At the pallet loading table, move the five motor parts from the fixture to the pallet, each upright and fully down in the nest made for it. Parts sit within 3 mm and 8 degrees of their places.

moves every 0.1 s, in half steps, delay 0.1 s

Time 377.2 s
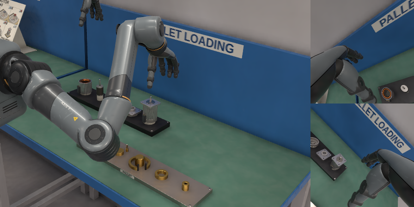C527 R510627550500600500547500588096t517487622i529606624m506607625r482607621e471636466 L441606642501600500452501412096t517513622i529394623m506393625r482393621e342576630

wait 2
L500496500
Re496498497 L500492500e500494500
L500490500e500488500
Re492494497 L498488500e500486500
Re493494495 L498484500e500484500
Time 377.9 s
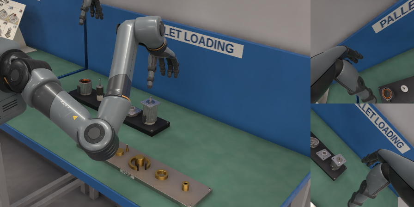C527 R510627550501600500547499588096t517487622i529606624m506607625r482607621e471635465 L441604643500600500452501412096t517513622i529394623m506393625r482393621e342575629

Re491492494 L500482500e500482500
R500502500e489490494 L500480500e500480500
Re489486492 L500476500e500476500
Re487486492 L500474500e500474500
R498500500e485484493 L498470500e500470500
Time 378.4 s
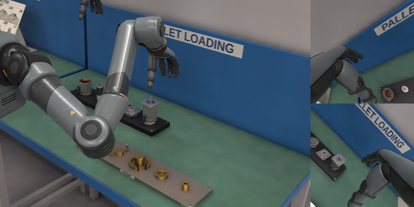C527 R510628550500600500547499588096t517487622i529606624m506607625r482607621e469633464 L441599643501600500452501412096t517513622i529394623m506393625r482393621e342569629

Re483482491 L498468500e500468500
Re483480491 L500466500e500466500
Re483478491 L500464500e500464500
Re481476491 L500462500e500462500
Re481474491 L500460500e500460500
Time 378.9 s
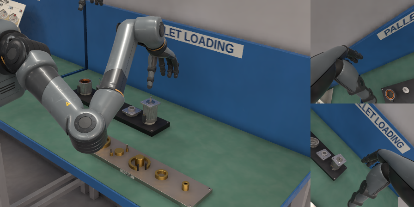C527 R510628550500600500547500588096t517487622i529606623m506607625r482607621e465627462 L441589643501600500452501412096t517513622i529394623m506393625r482393621e342560629

Re481472491 L500458500e500458500
Re481472491 L498458500e500458500
Re481472493 L498458500e500460500
Re481470493 L500454500e500458500
Re481468493 L500454500e500454498
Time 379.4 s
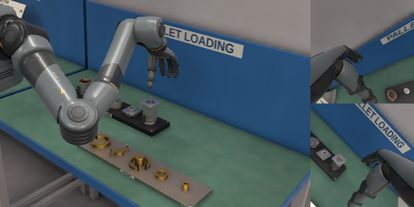C527 R510628550500600500547500588096t517487622i529606623m506607625r482607621e459618459 L441576643501600500452501412096t517513622i529394623m506393625r482393621e342547629

Re483468493 L500454500e500454498
Re483470493 L500454500e500458498
Re485468495 L500452498e500458498
Re485468495 L500456500e500458500
Re485468495 L500456500e500458500
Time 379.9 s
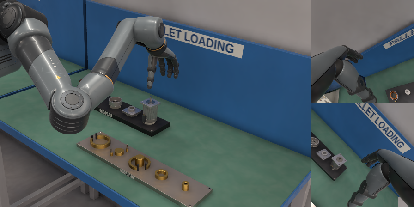C527 R510628550500600500547500588096t517487622i529606623m506607625r482607621e455609458 L441564642501600500452501412096t517513622i529394623m506393625r482393621e342535629

Re485468495 L498460500e500460500
Re486468498 L498460500e500460500
Re486468498 L500460502e500458500
Re486468498 L500458500e500458500
Re488468498 L500458500e500458500
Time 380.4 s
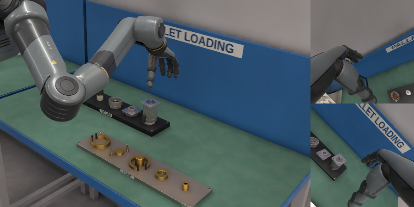C527 R510628550500600500547500588096t517487622i529606623m506607625r482607621e451601457 L441553642501600500452501412096t517513622i529394623m506393625r482393621e342524629

Re488468498 L500458500e500460500
Re488468500 L500460500e500460500
Re488468500 L498464500e500460502
Re489468502 L498466500e498460502
Re489468502 L500468500e500462502
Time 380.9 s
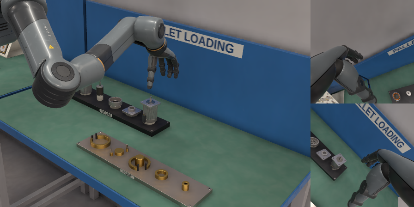C527 R510628550500600500547500588096t517487622i529606623m506607625r482607621e449593457 L441543642501600500452501412096t517513622i529394623m506393625r482393621e342515629

Re491472503 L500468500e500466502
Re494476501 L500472500e500470500
Re494480501 L500474500e500474500
Re496484501 L500476500e500476500
Re496486501 L500478500e500480500
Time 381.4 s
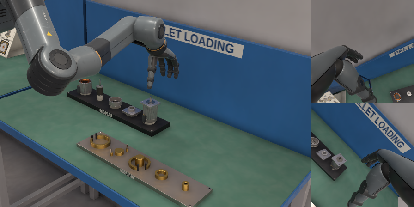C527 R510628550500600500547500588096t517487622i529606623m506607625r482607621e446586458 L441535642501600500452501412096t517513622i529394623m506393625r482393621e342506630

R500498500e496488501 L498482500e500484500
Re498488502 L498484500e500486500
L500488500e500488500
L500490500
R500498500
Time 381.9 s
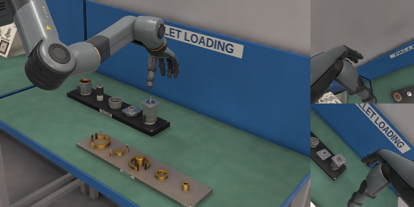C527 R510628550501600500547500588096t517487622i529606623m506607625r482607621e446583458 L441531642501600500452501412096t517513622i529394623m506393625r482393621e342501630

hold
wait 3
Rr500497501
Rr502477499
Rr505443481
Rr505439456
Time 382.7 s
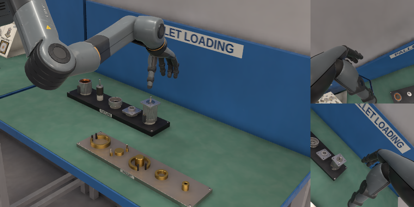C527 R510628550500600500547499588096t517487622i529606623m506607625r483592622e446583458 L441531642501600500452501412096t517513622i529394623m506393625r482393621e342501629

Rr503460450
hold
Rr500498488
Rr500500494
R499500504t500504501i500497501m500496500
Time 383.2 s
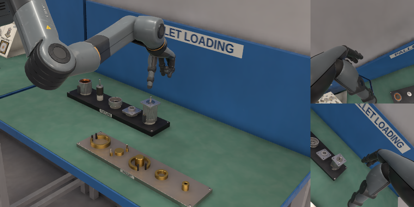C527 R510627550501600500547499588096t517487622i529606623m506607625r487540571e446583458 L441531642501600500452501412096t517513622i529394623m506393625r482393621e342501629

R497506516500502500500t500509502i499491501m500491500
R495516530500506500500t500503501i500495501m500499500
R492526547500510500500t500516503i499492501m500491500r500500498
R490532559500512500500t500504500i500498500m500497500r500500499
R489534567500512500500t500504500i500496500m500495500r500500501
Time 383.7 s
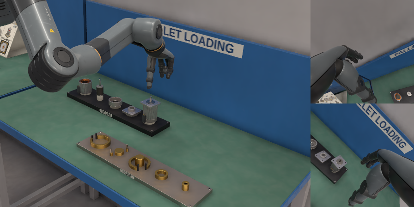C527 R509632558500600500552500585084t517498625i528597625m506599625r487540566e447589465 L441531642501600501452501412096t517513622i529394623m506393625r482393621e342501629

R489534567500514498500t500502500i500498500m500497500r500500501
R487534567500514498500t501521501i499489501m500488500r500500498
R485534564500512500500t500498500i500501500m500499500r500501500
R488534563500512500500t500507500i500496500m500496500r500500499
R491538553500514498500t499488498i501505499m500505500r500500501
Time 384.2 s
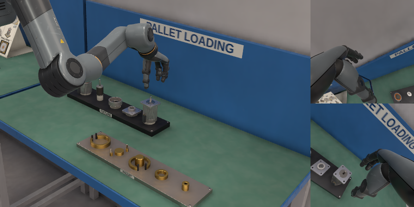C527 R506640574500600500561500579063t517510626i527589626m506590625r487540565e448597478 L441531642501600500452501412096t517513622i529394623m506393625r482393621e342501629

R494550536500512498500
R494556521500512500500r500500501
R496546512502508500500
R499532506502506500500
R500516502
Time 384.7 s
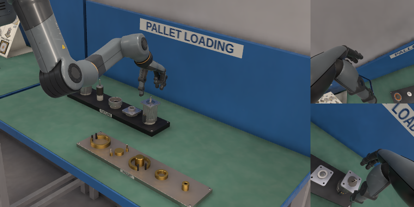C527 R504653583500600500569500572079t516499624i528594625m506595625r487540567e444604488 L441531643501600500452501412096t517513622i529394623m506393625r482393621e342501629

hold
hold
R500512500t501504500i500497500m500496500
R500526500t501505501i500498500m500498500
R500534502t501516501i499492501m500492500r500500498
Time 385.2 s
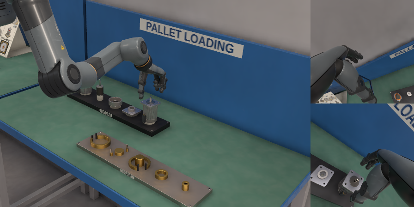C527 R504657584500600500570500571076t517500624i528593625m506593625r487540567e443605490 L441531642501600500452501412096t517513622i529394623m506393625r482393621e342501629

R502536502t500502500i500499500m500499500r500499500
R504534503500502498500t500510500i500495501m500494500r500500498
R501528504t500493499i500502499m500502500r500500501
R499516504
Rt500493499
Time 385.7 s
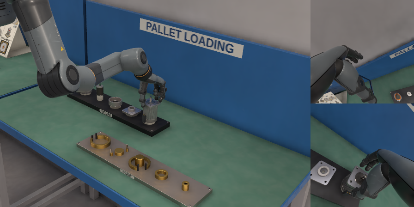C527 R504665584501600500571499570063t517509624i527588625m506588625r487540565e442606492 L441531642501600500452501412096t517513622i529394623m506393625r482393621e342501629

hold
hold
R501498496t500506500i499493500m500494500
R499498494t500512500i499488500m500489500
Rt500513500i499488500m500488500
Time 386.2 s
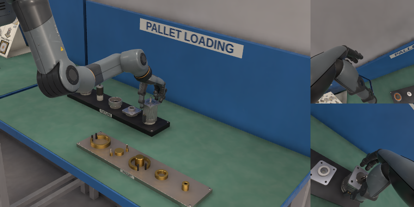C527 R504666584501600500571499570062t517507623i527585625m506586625r487540567e441606492 L441531642501600500452501412096t517513622i529394623m506393625r482393621e342501629

Rt500505500i500498500m500498499
R500500498t501517498i499492499m500494498r500500498
Rt502534493i499484498m500486496r500500497
Rt504543488i498478497m500480495
Rt504541488r500500497
Rt504541488i498476496m500478495r500500497
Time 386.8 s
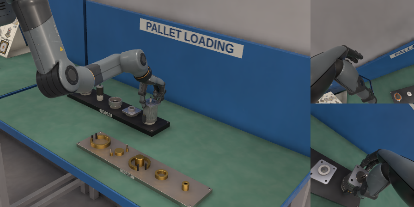C527 R504666584501600500571499570052t517513623i527582624m506582624r487540564e441606492 L441531643501600500452501412096t517513622i529394623m506393625r482393621e342501629

Rt504538489i498477496m500480495
Rt503534492i498481497m500482496r500500497
Rt503529494i499484498m500486497
Rt502524496i499486499m500488498r500501497
Rt502520497i499488499m500490498
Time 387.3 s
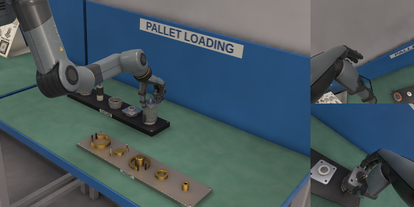C527 R504666584501600500571499570052t517513624i527581625m506582624r487540560e441606492 L441531643501600500452501412096t517513622i529394623m506393625r482393621e342501629

Rt502518498i499489499m500491499r500501498
Rt502517498r500501498
Rt502522497i499487499m500489498
Rt502527495i499485498m500487497r500501499
Rt503531493i499483497m500485496
hold
R500496500t504542488i498478496m500480495
R500490498t504544486i498476495m500479494
R500482500m500478494
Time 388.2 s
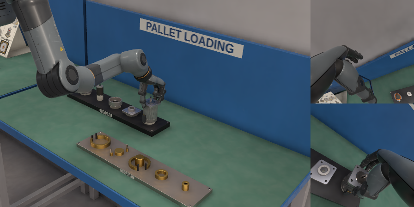C527 R504665584501600500571499570052t517513624i527581625m506581625r486543556e441606492 L441531643501600500452501412096t517513622i529394623m506393625r482393621e342501629

R500472502t505544486
R498468502
R498464500500500500500
R498466500t506542487m500479494
R498472502t505541488i498477496
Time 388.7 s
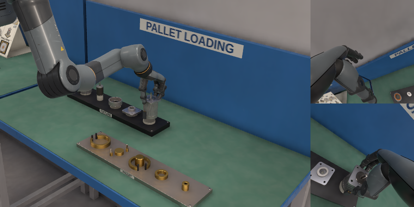C527 R505660584501600500571499570051t516513624i527581625m506581625r486543556e442605490 L441531643500600500452501412096t517513622i529394623m506393625r482393621e342501629

R498482500
Rt505539489i498478496m500480495
hold
hold
hold
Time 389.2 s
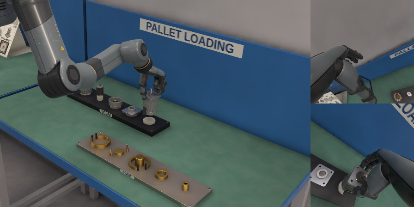C527 R504657584500600500571500570052t517513624i527581625m506581625r486543556e443605490 L441531643500600500452501412096t517513622i529394623m506393625r482393621e342501629

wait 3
R498494500t504538489i498479496m500481495
hold
hold
R494494497500502500500
R491492494500506500500
R487492490500512500500
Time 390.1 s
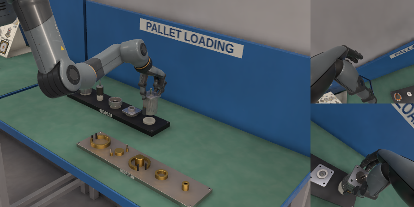C527 R504657583500600500572500570052t517513624i527581625m506581625r486543556e441605490 L441531643500600500452501412096t517513622i529394623m506393625r482393621e342501629

R482494485500516500500
R477494480500520500500
R475494480500522500500
R471494477500524500500
R470496473500526500500
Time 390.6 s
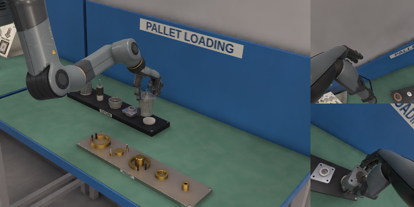C527 R499657579500600500583500556052t517513624i527581625m506581625r486543556e432607489 L441531643500600500452501412096t517513622i529394623m506393625r482393621e342501629

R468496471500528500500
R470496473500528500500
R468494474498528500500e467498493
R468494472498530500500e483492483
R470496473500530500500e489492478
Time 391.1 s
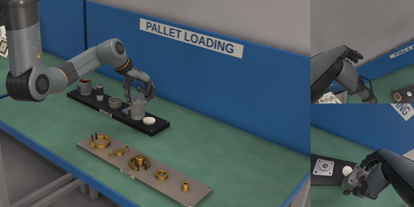C527 R491657572500600500594500535052t517513624i527581625m506581625r486543556e422608487 L441531643500600500452501412096t517513622i529394623m506393625r482393621e342501629

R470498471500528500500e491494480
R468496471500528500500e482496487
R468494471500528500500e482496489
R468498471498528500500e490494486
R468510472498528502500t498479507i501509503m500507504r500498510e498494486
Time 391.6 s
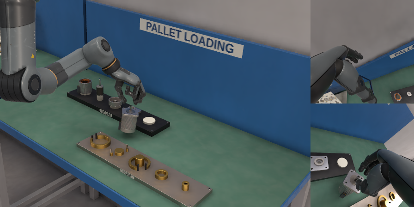C527 R482656564501600500600499505001t520546615i525562621m506564620r486543556e418606482 L441531642501600500452501412096t517513622i529394623m506393625r482393621e342501630

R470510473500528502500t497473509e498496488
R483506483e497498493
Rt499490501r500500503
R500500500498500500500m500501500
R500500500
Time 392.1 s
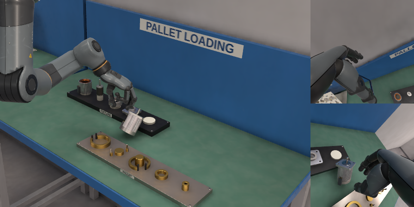C527 R477657560501600500599499490034t517522623i526573625m506573625r487540566e417605480 L441531642501600500452501412096t517513622i529394623m506393625r482393621e342501630

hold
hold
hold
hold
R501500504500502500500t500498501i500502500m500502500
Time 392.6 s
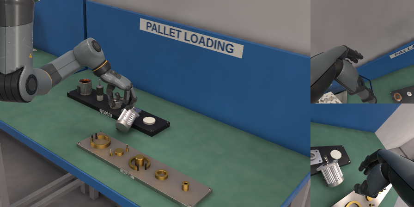C527 R477657560501600499599499490036t517521623i526573625m506573625r487540566e417605480 L441531642501600500452501412096t517513622i529394623m506393625r482393621e342501630

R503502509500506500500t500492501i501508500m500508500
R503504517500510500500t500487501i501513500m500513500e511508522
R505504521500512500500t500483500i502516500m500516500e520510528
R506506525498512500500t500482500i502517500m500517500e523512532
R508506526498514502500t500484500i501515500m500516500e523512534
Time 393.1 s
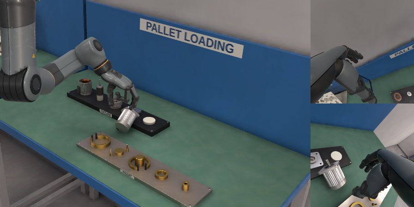C527 R478658563501600499598499482065t517506624i527588625m506588625r487540566e420608486 L441531642501600500452501412096t517513622i529394623m506393625r482393621e342501630

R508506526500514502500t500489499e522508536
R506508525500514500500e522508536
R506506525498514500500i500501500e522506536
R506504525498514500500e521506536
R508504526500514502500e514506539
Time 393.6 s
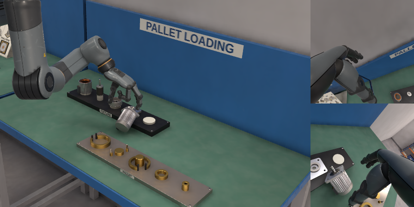C527 R480660571500600498595499469092t517493623i529601625m506601625r487540566e426610496 L441531642501600500452501412096t517513622i529394623m506393625r482393621e342501630

R508508526500514502500e510506540
R508508526500514500500e512504538
R506506523498512500500e517502533
R505502519500508500500e518500523
R504500513500506500500e516498513
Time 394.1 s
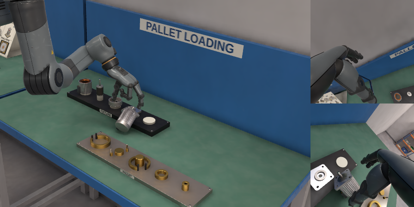C527 R481662577499600497591499459092t517492623i529601625m506601625r487540566e429611504 L441531643501600500452501412096t517513622i529394623m506393625r482393621e342501630

R501500504e509498506
hold
hold
hold
hold
R500524500t500502501i500499500
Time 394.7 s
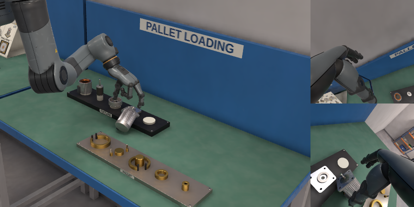C527 R482662579499600497590499456092t517492623i529601625m506601625r487540566e431610506 L441531642501600500452501412096t517513622i529394623m506393625r482393621e342501630

R500546498t500509502i500497501m500497500r500500499
R498556500t500503500i500499499m500499499r500500501
R498552500t500505501i500498500m500498500r500499500
R498534500t500516502i500493501m500493500r500500498
Rt501530502i499486503m500486501r500500497
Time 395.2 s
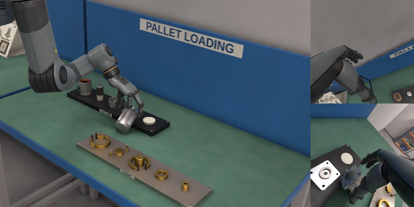C527 R482674578499600497590499456084t517498625i528598625m506599625r487540567e430611507 L441531642501600500452501412096t517513622i529394623m506393625r482393621e342501630

Rt501529500i499486502m500486500r500500497
Rt500484497i501506498m500505499r500500502
Rt500472496
Rt500469496i501512497m500511500
Rt500489498i500504499m500504500
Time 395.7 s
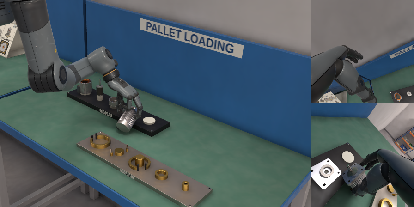C527 R481674578499600497590500456072t517505626i528594626m506594625r487540566e430611507 L441531642501600500452501412096t517513622i529394623m506393625r482393621e342501630

R500504500t500499500
R498508498
R498510498i500499500
R500512498
R500512498
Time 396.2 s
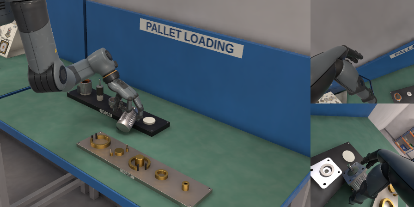C527 R481676578499600497590499456087t517495624i528598625m506598625r487540567e430611507 L441531642501600500452501412096t517513622i529394623m506393625r482393621e342501630

R500512500
R500510500
R500510500
R500512500
R500510500
